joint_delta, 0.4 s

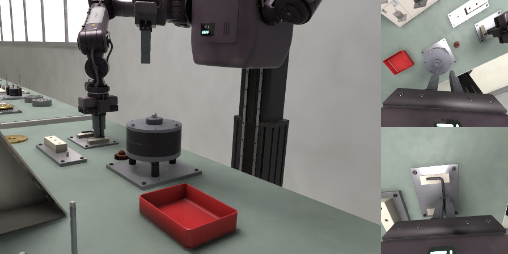R joints 97 53 -123 114 -63 -7 -121, 395 -239 25, 0 0 -100, -100 2 0, 5. L joints 133 19 -113 112 -68 34 -33, 405 38 272, 0 0 -100, -57 -83 0, 25. Torso joints 781. Base. Camera 855 725 293, -64 -74 -22, -76 65 4

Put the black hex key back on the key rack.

R497499499499503497499495 B500500500
